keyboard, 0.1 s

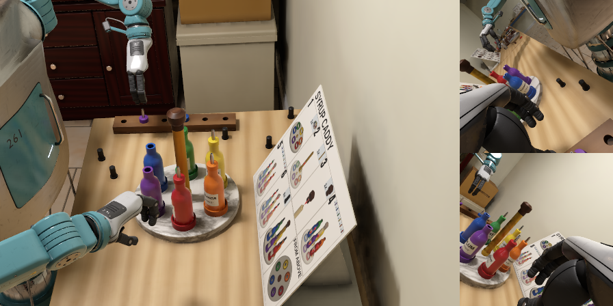R -195 833 791, 24 91 33, 55 -41 73, 30, tips 15 24 124, 24 69 125, 6 69 125. L -262 900 1335, 5 100 -4, -7 4 100, 45, tips 15 -17 124, 24 -77 125, 6 -77 125. Base. Camera 1026, -2 64 77, 100 4 0

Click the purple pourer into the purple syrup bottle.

L> f9 w4 e1
